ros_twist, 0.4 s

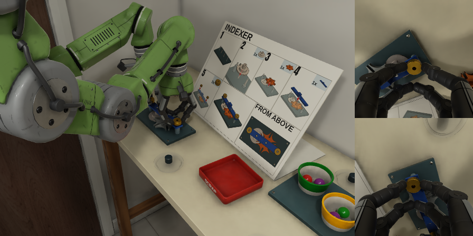R 489 51 60, 3 7 -100, -95 32 0, 19, tips 19 -18 146, 18 17 146, -18 6 142, -18 -6 142. L 497 177 60, 11 -8 -99, 57 82 0, 20, tips 18 18 146, 18 -18 146, -18 -6 142, -18 6 142. Base. Camera 66 -574 569, 47 68 -56, 82 -57 -1

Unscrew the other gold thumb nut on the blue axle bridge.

right_twist: {linear: {x: -0.035, y: -0.007, z: -0.001}, angular: {x: 0.00, y: 0.01, z: 2.21}}
right_gripper: {position: 0.004}
right_thumb: {thumb_x: 0.000, thumb_y: 0.000, thumb_z: 0.000}
right_index: {index_x: 0.000, index_y: 0.000, index_z: 0.000}
right_middle: {middle_x: 0.000, middle_y: 0.000, middle_z: 0.000}
right_ring: {ring_x: 0.000, ring_y: 0.000, ring_z: 0.000}
left_twist: {linear: {x: 0.002, y: 0.036, z: -0.002}, angular: {x: 0.02, y: 0.00, z: 2.23}}
left_gripper: {position: 0.005}
left_thumb: {thumb_x: 0.000, thumb_y: 0.000, thumb_z: 0.000}
left_index: {index_x: 0.000, index_y: 0.000, index_z: 0.000}
left_middle: {middle_x: 0.000, middle_y: 0.000, middle_z: 0.000}
left_ring: {ring_x: 0.000, ring_y: 0.000, ring_z: 0.000}
cmd_vel: {linear: {x: 0.000, y: 0.000}, angular: {z: 0.000}}
